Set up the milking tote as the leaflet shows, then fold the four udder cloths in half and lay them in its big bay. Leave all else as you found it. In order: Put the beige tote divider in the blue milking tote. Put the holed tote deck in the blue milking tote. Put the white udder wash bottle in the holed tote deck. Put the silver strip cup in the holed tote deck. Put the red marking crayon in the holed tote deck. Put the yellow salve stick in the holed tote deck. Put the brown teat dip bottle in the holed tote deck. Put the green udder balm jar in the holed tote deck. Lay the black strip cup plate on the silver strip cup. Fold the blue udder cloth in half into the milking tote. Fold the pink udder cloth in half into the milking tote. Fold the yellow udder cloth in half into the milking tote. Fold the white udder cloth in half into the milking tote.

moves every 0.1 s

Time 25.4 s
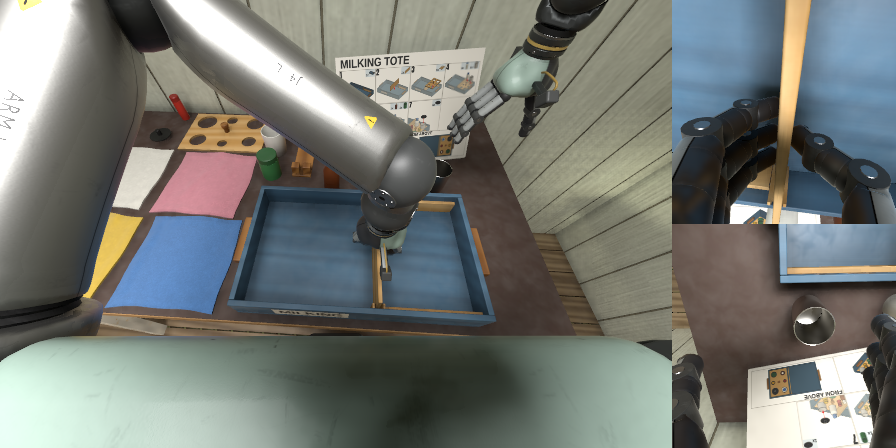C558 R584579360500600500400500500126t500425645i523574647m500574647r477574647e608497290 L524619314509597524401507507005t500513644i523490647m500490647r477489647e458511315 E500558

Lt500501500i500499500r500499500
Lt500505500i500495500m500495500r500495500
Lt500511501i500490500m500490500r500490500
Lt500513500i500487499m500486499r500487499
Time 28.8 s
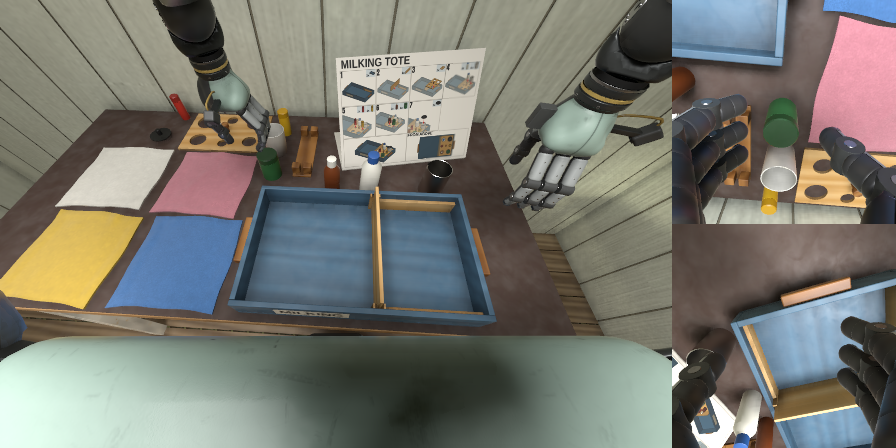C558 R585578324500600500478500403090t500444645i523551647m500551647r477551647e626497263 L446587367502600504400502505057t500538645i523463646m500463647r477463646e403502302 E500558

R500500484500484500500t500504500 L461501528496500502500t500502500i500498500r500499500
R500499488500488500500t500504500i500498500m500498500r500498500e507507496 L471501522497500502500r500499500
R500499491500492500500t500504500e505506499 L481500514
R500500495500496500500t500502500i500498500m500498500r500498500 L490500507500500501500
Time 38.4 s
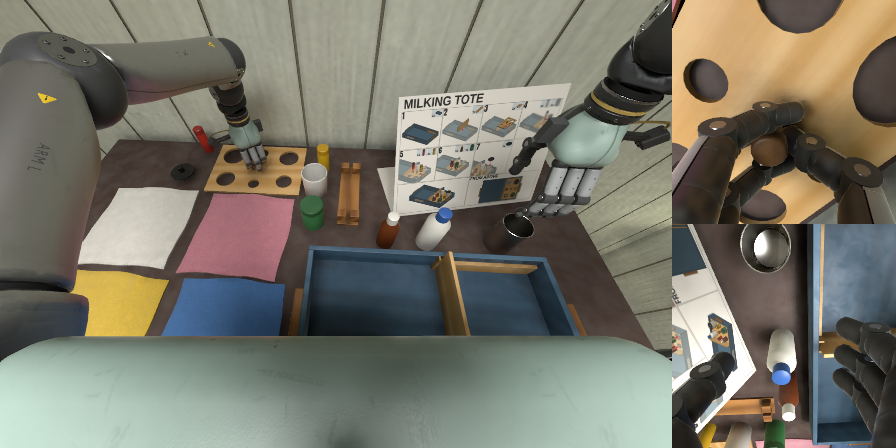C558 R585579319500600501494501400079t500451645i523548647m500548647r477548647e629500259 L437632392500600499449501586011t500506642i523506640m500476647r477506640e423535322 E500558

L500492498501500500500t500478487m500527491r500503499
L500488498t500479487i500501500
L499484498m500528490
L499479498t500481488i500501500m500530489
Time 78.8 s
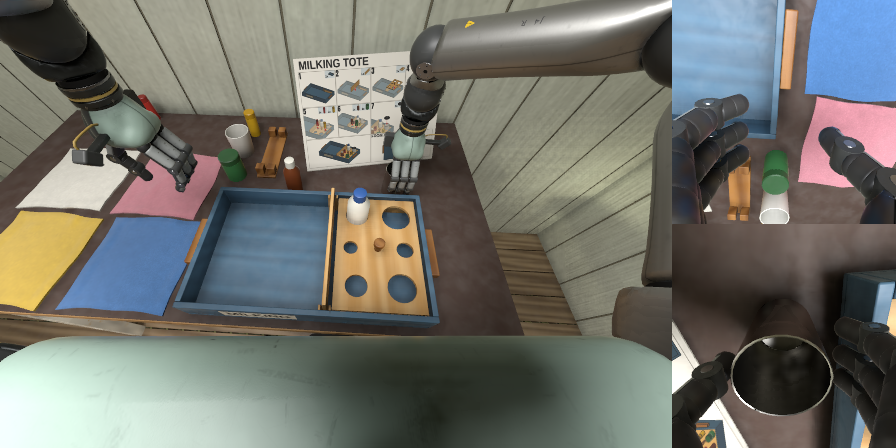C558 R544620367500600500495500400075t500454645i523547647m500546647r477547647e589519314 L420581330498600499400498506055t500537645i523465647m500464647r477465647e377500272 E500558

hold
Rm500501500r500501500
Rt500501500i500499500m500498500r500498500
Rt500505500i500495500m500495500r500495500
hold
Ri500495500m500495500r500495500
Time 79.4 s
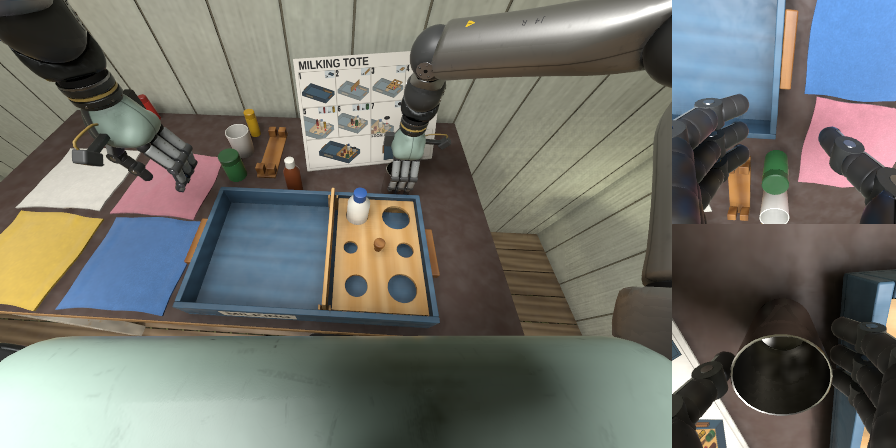C558 R544620367500600500495500400072t500454645i523544647m500544647r477544647e589519314 L420581331498600499400498506055t500537645i523465647m500464647r477465647e377500272 E500558

Rt500503500i500495500m500495500r500495500
Rt500504500i500495500m500495500r500495500
Rt500505500i500495500m500495500r500495500
Rt500505500i500495500m500495500r500495500
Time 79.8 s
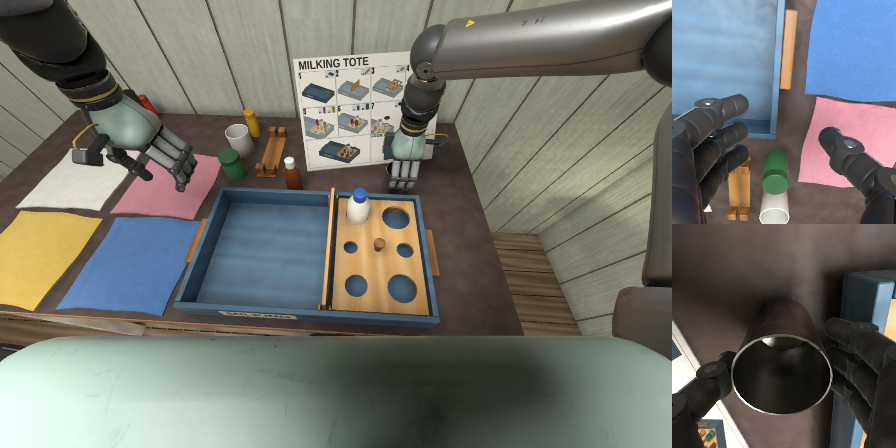C558 R544620367500600501495501400064t500457645i523539647m500539647r477539647e589519314 L420581331498600499400498506055t500537645i523465647m500464647r477465647e377500272 E500558

Rt500499500i500495500m500499500r500495500
Rt500499500i500495500r500495500
Ri500495500r500495500
Ri500495500r500495500
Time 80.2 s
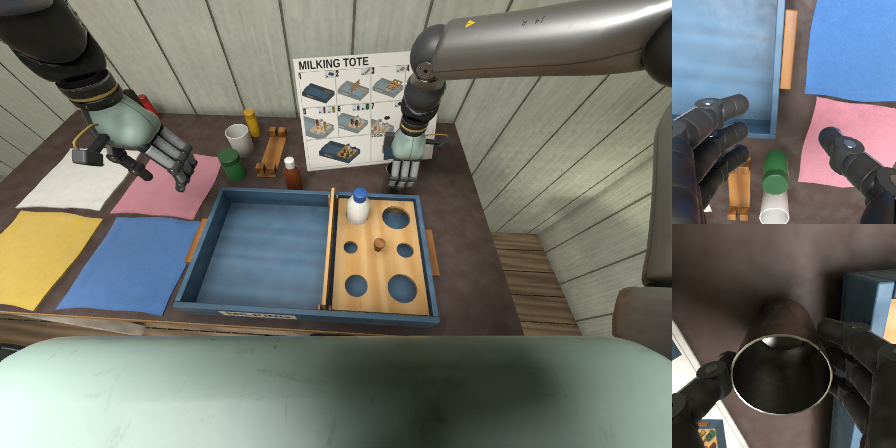C558 R544620367500600500495500400064t500456645i523533647m500538647r477533647e589519314 L420581331498600499400498506055t500537645i523465647m500464647r477465647e377500272 E500558

Ri500495500r500495500
Ri500494500r500495500
Ri500494500r500500499
Rt500513499i500494499m500494499r500494499
Rt500527495i500489497m500487498r500488497
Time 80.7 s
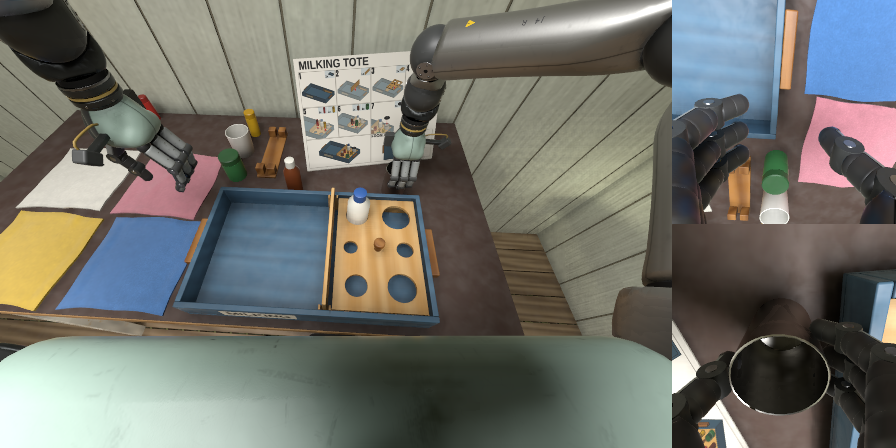C558 R544620367500600500495500400062t500457645i523529647m500537647r477530646e589519314 L420581331498600499400498506055t500537645i523465647m500464647r477465647e377500272 E500558

Rt500537491i500484495m500482497r500482496
Rt500535491i500483495
Rt500535490i500481494m500481496r500480495
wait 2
R500497499
R500494499
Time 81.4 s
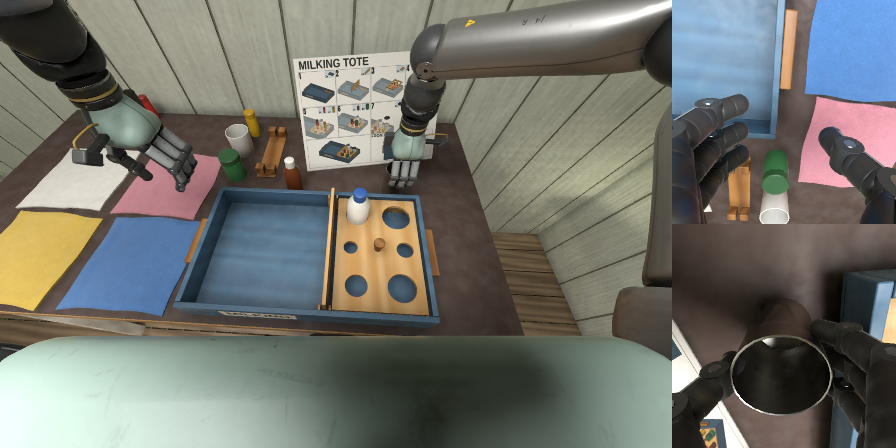C558 R544620367500600500495500400060t500459645i523528647m500536646r477529647e589519314 L420581330498600499400498506055t500537645i523465647m500464647r477465647e377500272 E500558

R501489499
R501483499
R501470500
R501458499
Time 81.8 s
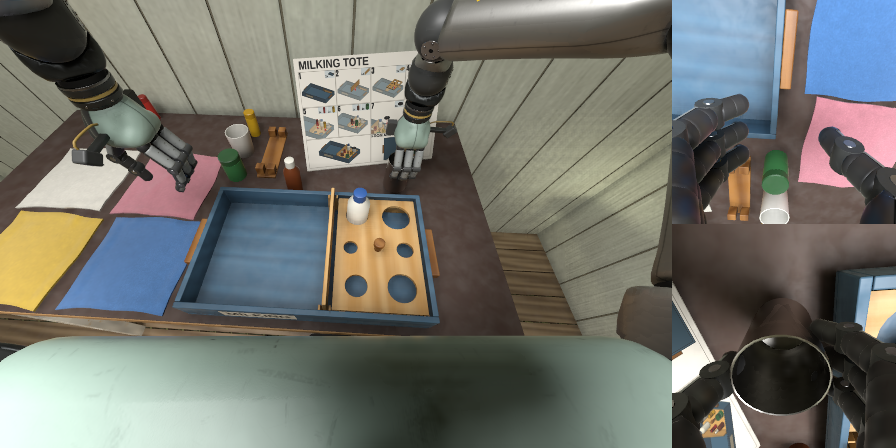C558 R544610367500600501495501400060t500459645i523528647m500536646r477529647e590515312 L420581330498600499400498506055t500537645i523465647m500464647r477465647e377500272 E500558

R500455492
R498459482
R497475467e512484485
R496491454e519491485
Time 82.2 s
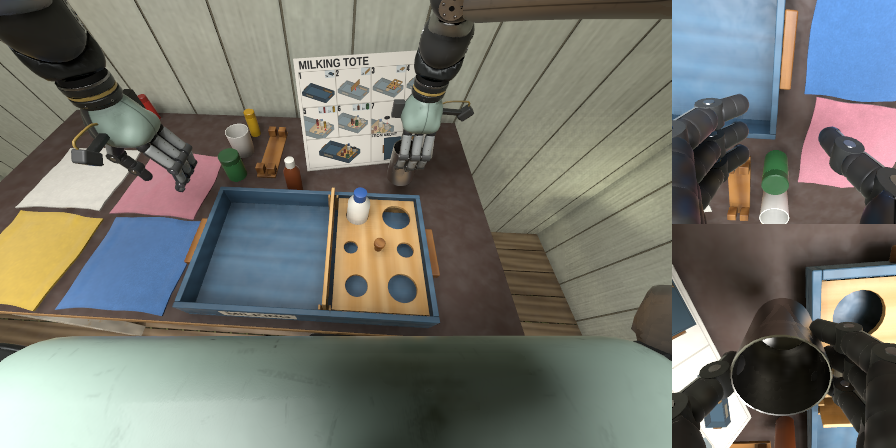C558 R543596357500600501495501400060t500459645i523528647m500536646r477529647e593506307 L420581330498600499400498506055t500537645i523465647m500464647r477465647e377499272 E500558

R496498448e522496486
R496499450e517493486
R496503457e509490488
R495508466e505495493
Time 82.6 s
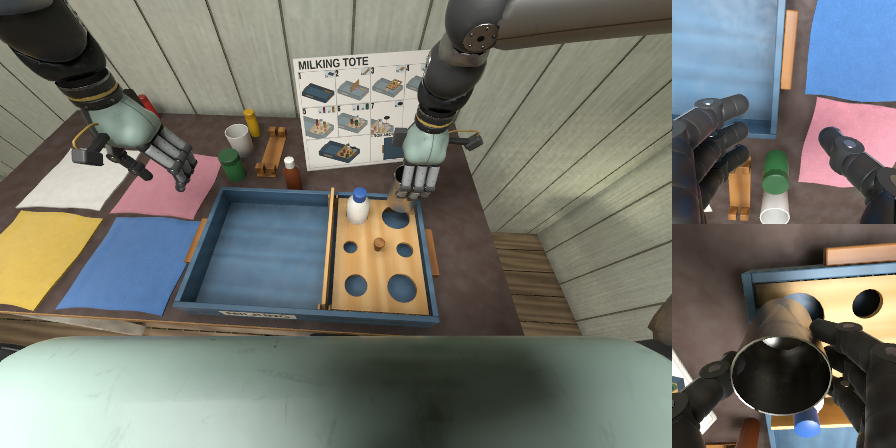C558 R541597338500600501495501400060t500459645i523528647m500536646r477529647e601502300 L420581331498600499400498506055t500537645i523465647m500464647r477465647e377500272 E500558

R496514481
R499518493
R500514499
R500508499
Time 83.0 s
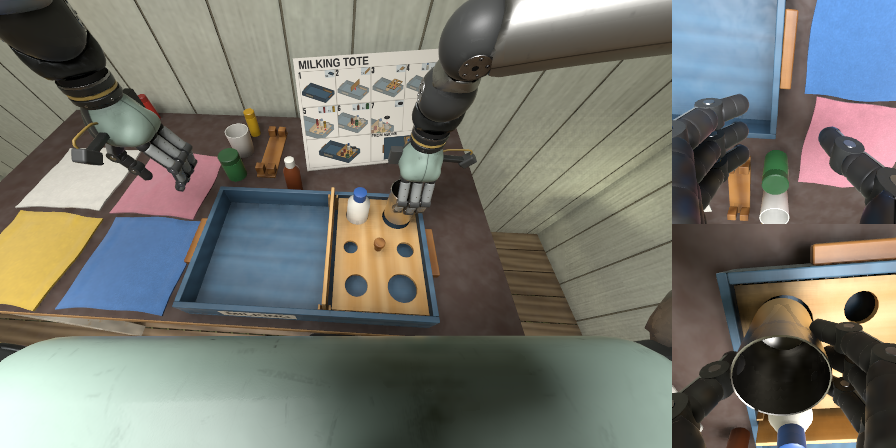C558 R540603335500600501495501400060t500459645i523528647m500536646r477529647e601505301 L420581331498600499400498506055t500537645i523465647m500464647r477465647e377499272 E500558

R500503498
hold
hold
hold
hold
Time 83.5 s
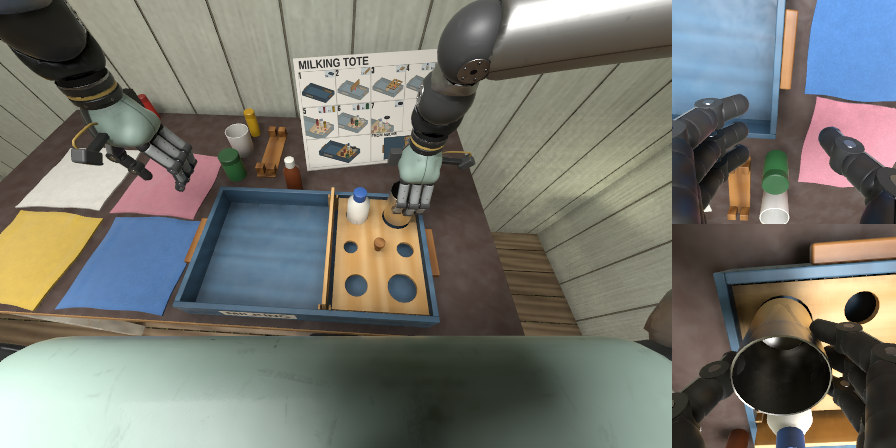C558 R540604335500600500495500400060t500459645i523528647m500536646r477529647e602505302 L420581331498600499400498506055t500537645i523465647m500464647r477465647e377500272 E500558

R500500499
R500502499
R499504498
R500505499
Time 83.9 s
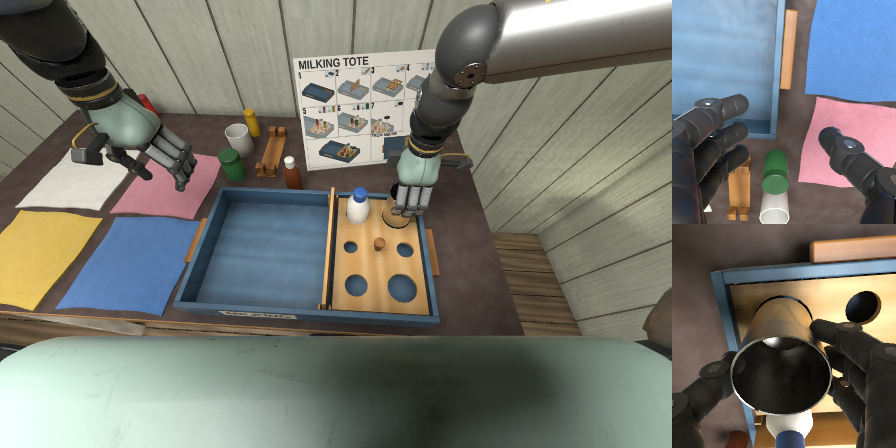C558 R540606334500600500495500400060t500459645i523528647m500536646r477529647e601506302 L420581331498600499400498506055t500537645i523465647m500464647r477465647e377500272 E500558

R500507499
R500509499
R501510498
R501511499
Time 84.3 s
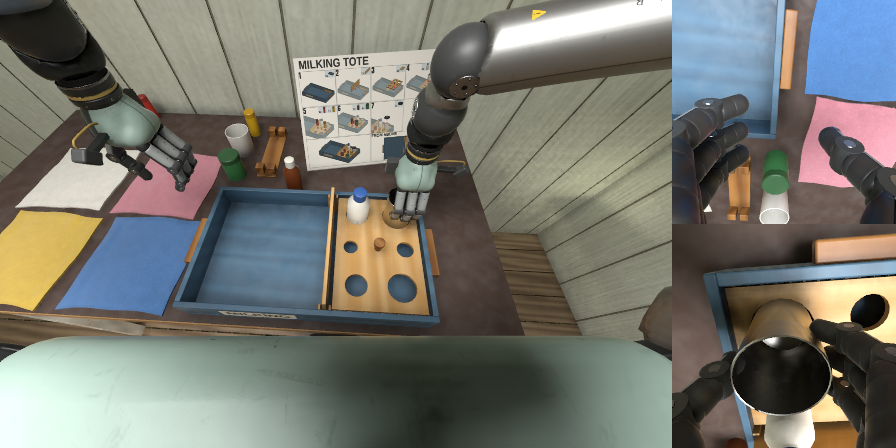C558 R540610334500600500495500400060t500459645i523528647m500536646r477529647e601508304 L420581331498600499400498506055t500537645i523465647m500464647r477465647e377500272 E500558

R501513499
R500514499
R500513499
R500510499
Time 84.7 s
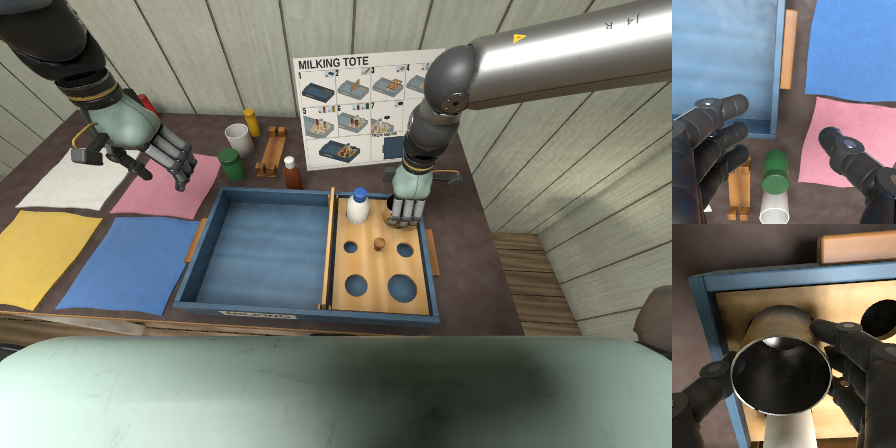C558 R540616334500600500495500400060t500459645i523528647m500536646r477529647e601512306 L420581331498600499400498506055t500537645i523465647m500464647r477465647e377500272 E500558

R500506499e497502503
R500503499e498499501
hold
hold
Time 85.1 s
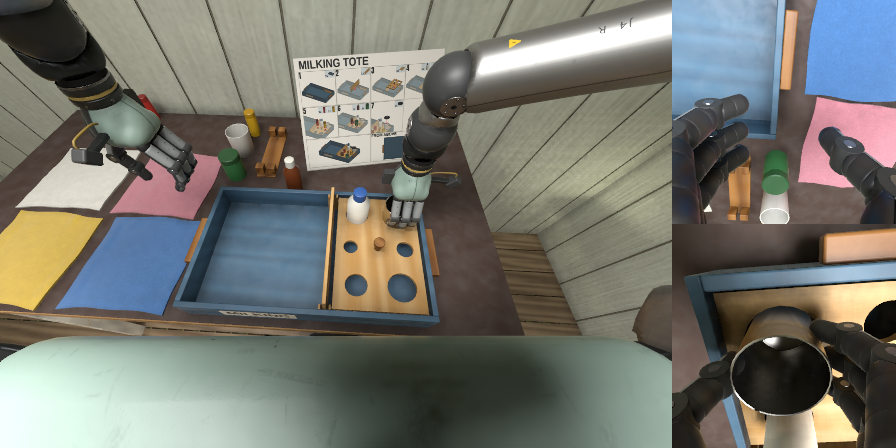C558 R539617335500600501495501400059t500459645i523528647m500536646r477529646e600512306 L420581331498600499400498506055t500537645i523465647m500464647r477465647e377500273 E500558

hold
Rt500518497i500490498m500490499r500490498
Rt500499500i500499500m500499500r500499500
Ri500501500m500501500r500501500
hold
Rt500501500i500501500m500501500r500501500
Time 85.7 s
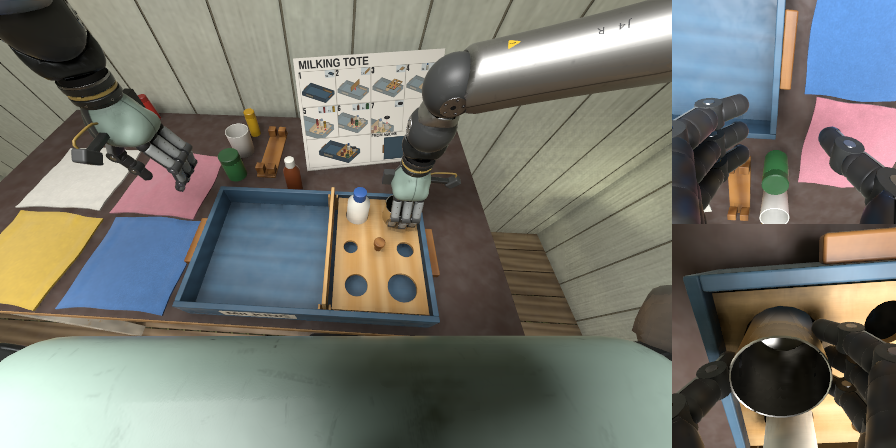C558 R539617335500600500495500400064t500457645i523530647m500538646r477531647e600512306 L420581331498600499400498506055t500537645i523465647m500464647r477465647e377500272 E500558

Rt500499500i500501500m500501500r500501500
Rt500496500i500505500m500505500r500505500
Rt500491500i500513500m500509500r500514500
Rt500489500i500518499m500510500r500517500
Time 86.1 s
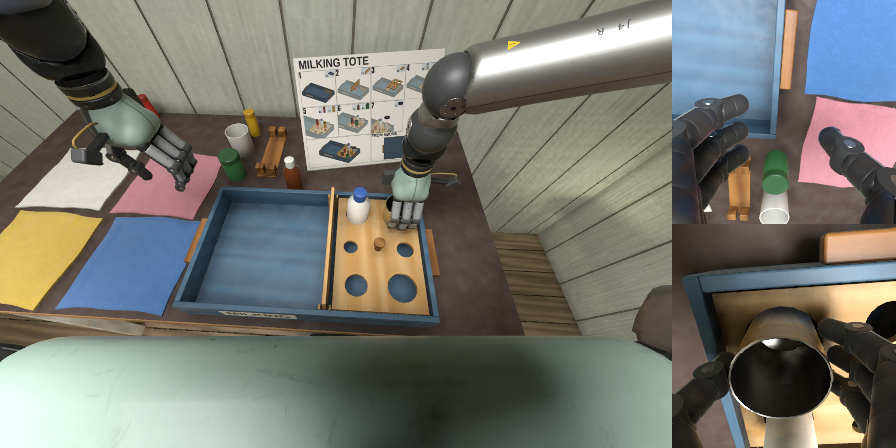C558 R539618335500600501495501400074t500452645i523538647m500544646r477539647e600512306 L420581331498600499400498506055t500537645i523465647m500464647r477465647e377499272 E500558

Rt500493500i500514500m500506500r500512500
Rt500498500i500507500
Rt500501500i500502500
Rt500503500
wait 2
R501491499
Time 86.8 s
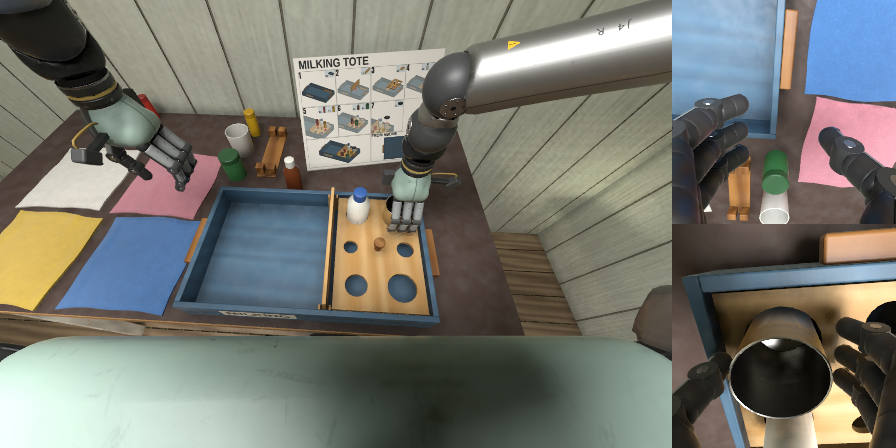C558 R539618335500600501495501400081t500450645i523548647m500548646r477548647e600512306 L420581331498600499400498506055t500537645i523465647m500464647r477465647e377500272 E500558

R502480498t500502500i500499500m500499500r500499500
R501468498t500504500i500498500m500498500r500498500
R499461498t500501500i500499500r500499500
R500460499t500504500i500496500m500495500r500496500
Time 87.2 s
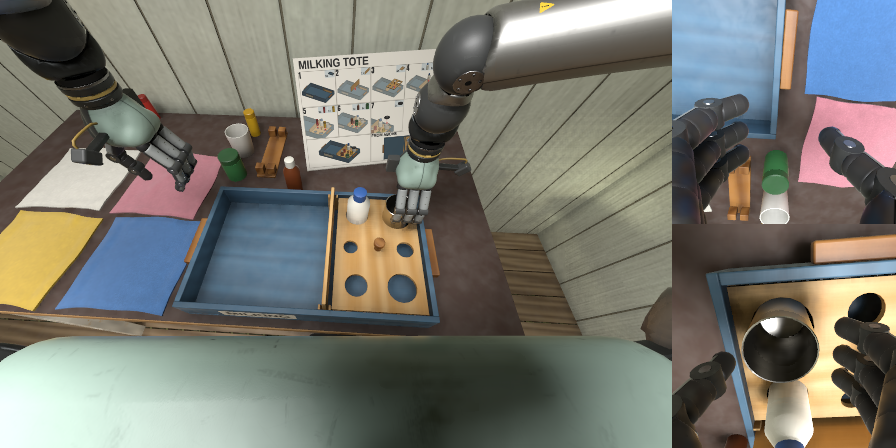C558 R539605334500600501495501400077t500452645i523547647m500546646r477547647e601506302 L420581331498600499400498506055t500537645i523465647m500464647r477465647e377500272 E500558

R501464499t500504500i500495500m500495500r500495500e499481488
R501466500m500495500
R500468500t500504500i500495500m500495500r500495500
R500475500t500504500i500495500m500495500r500495500
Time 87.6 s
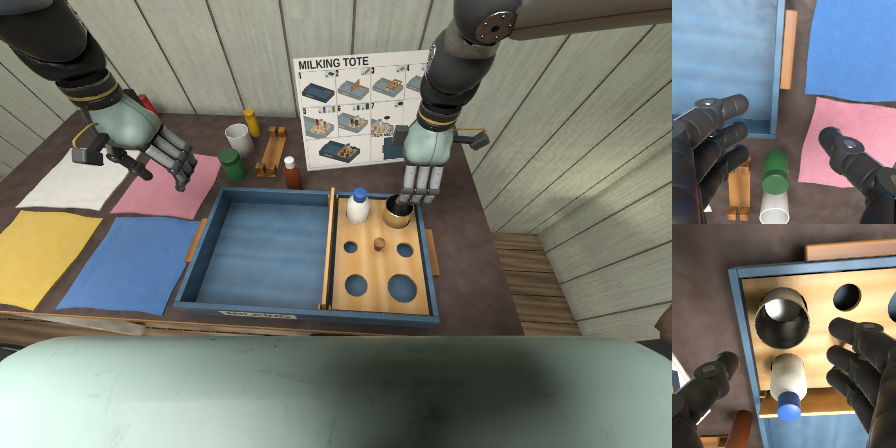C558 R540590335500600501495501400068t500455645i523542647m500541646r477542647e602499297 L420581331498600499400498506055t500537645i523465647m500464647r477465647e377500272 E500558

R500484499t500505500i500495500m500495500r500495500
R500492500t500505500i500496500r500496500
Rt500505500i500497500
R501500499t500508499i500496499m500496499r500496499
